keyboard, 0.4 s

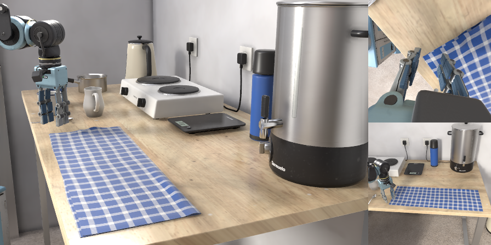R -396 338 1291, 0 100 1, 91 1 -41, 46. Camera 1273, 0 26 96, 100 0 0

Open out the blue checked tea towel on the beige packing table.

> f21 s7
